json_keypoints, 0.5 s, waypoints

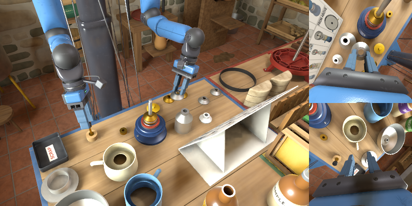R 455 -253 222, 34 -3 -94, 82 -48 31, 39. L 437 150 172, 12 -32 -94, -94 -34 0, 27. Base. Camera 987 -316 776, -61 38 -69, 52 85 1
{"right": {"points": [414.5, -248.6, 335.3, 431.2, -238.6, 213.3, 479.1, -266.9, 231.6]}, "left": {"points": [423.0, 187.6, 285.4, 415.3, 141.8, 172.3, 459.0, 157.7, 172.5]}, "base": [0.0, 0.0, 0.000]}

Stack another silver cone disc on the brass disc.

{"right": {"points": [414.2, -248.5, 335.6, 430.9, -238.5, 213.6, 478.8, -266.8, 231.9]}, "left": {"points": [430.6, 88.3, 349.2, 435.0, 46.1, 236.5, 453.9, 52.9, 236.5]}, "base": [0.2, -0.1, 0.000]}
